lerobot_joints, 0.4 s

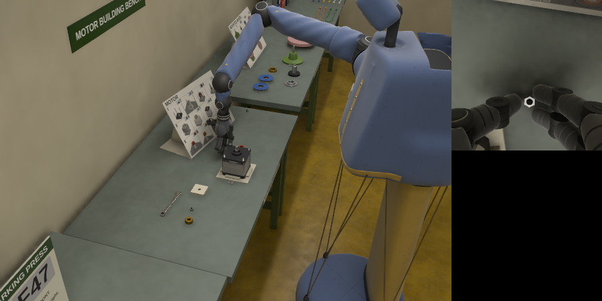R joints 99 37 -123 110 -62 -3 -91, 689 -203 28, 0 0 -100, -32 -95 0, 12, tips 0 -18 177, 15 16 178, -15 17 178. Torso joints 751. Base. Camera 417 1676 1319, 11 -82 -56, -99 -14 0
{"j1.pos": 99.0, "j2.pos": 36.8, "j3.pos": -122.5, "j4.pos": 110.4, "j5.pos": -62.2, "j6.pos": -2.6, "j7.pos": -90.5, "grip.pos": 8, "thumb_x.pos": 0.0, "thumb_y.pos": -17.8, "thumb_z.pos": 176.6, "index_x.pos": 15.2, "index_y.pos": 16.5, "index_z.pos": 178.1, "middle_x.pos": -15.2, "middle_y.pos": 16.8, "middle_z.pos": 177.9, "t1.pos": 751.5, "forward.pos": 0.0, "left.pos": 0.0, "turn_left.pos": 0.0}

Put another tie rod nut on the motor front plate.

{"j1.pos": 98.5, "j2.pos": 36.9, "j3.pos": -122.6, "j4.pos": 110.3, "j5.pos": -61.8, "j6.pos": -3.5, "j7.pos": -90.7, "grip.pos": 8, "thumb_x.pos": 0.0, "thumb_y.pos": -17.2, "thumb_z.pos": 176.4, "index_x.pos": 15.2, "index_y.pos": 16.6, "index_z.pos": 178.0, "middle_x.pos": -15.2, "middle_y.pos": 16.9, "middle_z.pos": 177.8, "t1.pos": 751.7, "forward.pos": -0.1, "left.pos": -0.1, "turn_left.pos": 0.0}
